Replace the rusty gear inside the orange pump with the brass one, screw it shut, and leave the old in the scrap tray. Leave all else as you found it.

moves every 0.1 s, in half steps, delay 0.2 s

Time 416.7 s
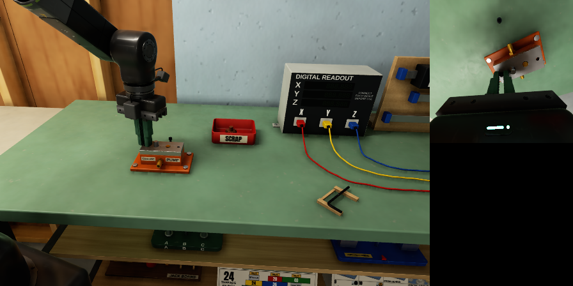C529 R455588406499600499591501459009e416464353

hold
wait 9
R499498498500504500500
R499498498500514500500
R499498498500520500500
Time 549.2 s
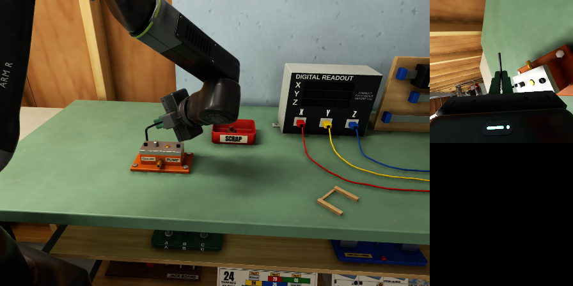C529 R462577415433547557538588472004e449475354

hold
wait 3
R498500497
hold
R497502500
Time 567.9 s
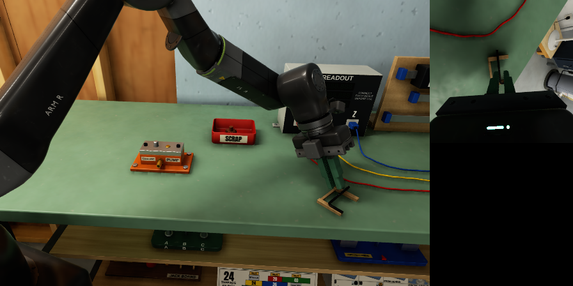C529 R566592372539587470557452434010e471493362

R483442497500500500540
R483442497500502500540
R483440497500502500540
R483440497500500500540
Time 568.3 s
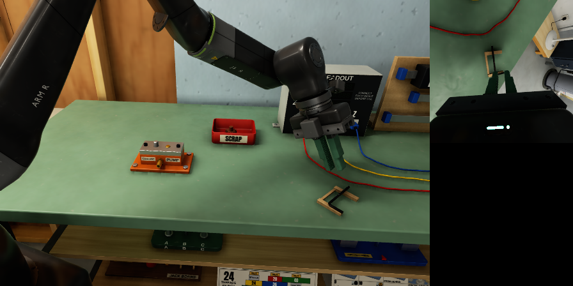C529 R562580371539587470557452433025e465487359

R483440497500500500540
R483440497500500500540
R484442499500500500532
R486454501
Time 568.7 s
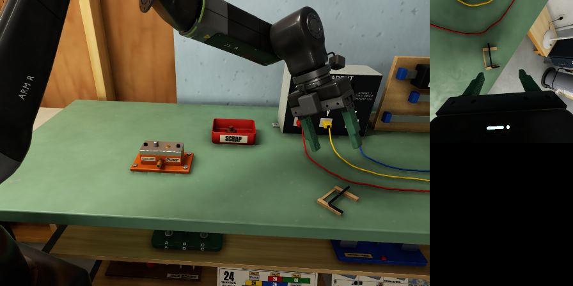C529 R559567371538587470557452433089e459481356

R490470500
R494486499
hold
hold
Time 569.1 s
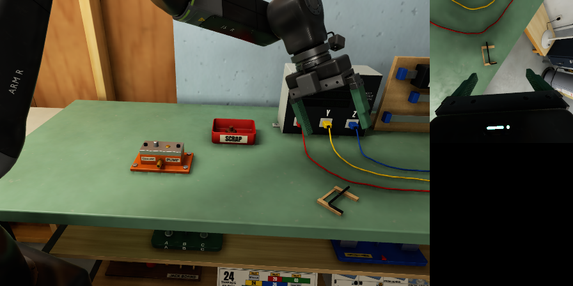C529 R557558371538587470557452433110e455478354

hold
hold
hold
hold
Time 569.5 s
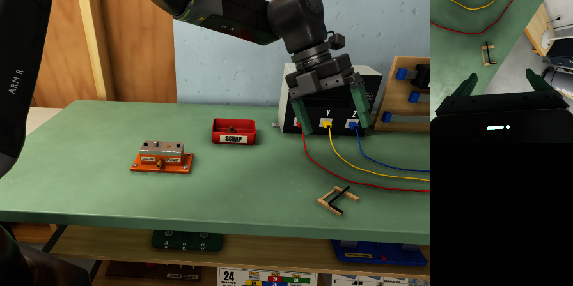C529 R557558371538587470557452433110e455478354

hold
hold
hold
hold
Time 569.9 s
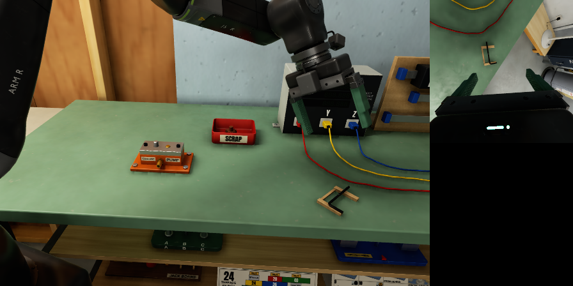C529 R557558371538587470557452433110e455478354

done
